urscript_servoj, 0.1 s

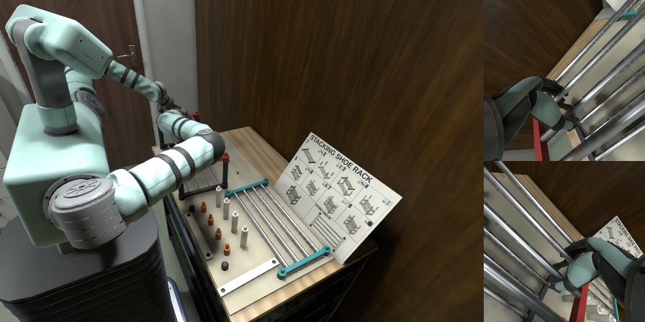R joints 100 -1 -85 80 90 -107 142, 406 186 167, 0 -1 -100, 100 -5 0, 46, tips 13 10 105, 20 70 105, 5 67 105. L joints 45 109 -65 116 81 -30 44, 419 451 165, 0 -1 -100, -100 5 0, 43, tips 12 -12 104, 19 -70 105, 5 -65 105. Torso joints 280. Base. Camera 125 -619 783, 41 69 -60, 88 -47 7
servoj([1.7518, -0.0179, -1.4866, 1.4027, 1.5664, -1.8627, 2.4868]) # right
rq_move(111) # right
set_thumb([0.013, 0.010, 0.105]) # right
set_index([0.020, 0.070, 0.105]) # right
set_middle([0.005, 0.067, 0.105]) # right
servoj([0.7832, 1.9011, -1.1427, 2.0282, 1.4139, -0.5213, 0.7593]) # left
rq_move(119) # left
set_thumb([0.012, -0.012, 0.104]) # left
set_index([0.019, -0.070, 0.105]) # left
set_middle([0.005, -0.065, 0.105]) # left
set_torso([0.280])
set_base([0.000, 0.000, 0.0000])

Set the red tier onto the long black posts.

rq_move(71) # right
set_thumb([0.013, 0.001, 0.105]) # right
set_index([0.020, 0.079, 0.105]) # right
set_middle([0.005, 0.076, 0.105]) # right
servoj([0.7836, 1.9014, -1.1426, 2.0276, 1.4162, -0.5214, 0.7569]) # left
rq_move(76) # left
set_thumb([0.012, -0.003, 0.104]) # left
set_index([0.019, -0.079, 0.105]) # left
set_middle([0.005, -0.076, 0.105]) # left
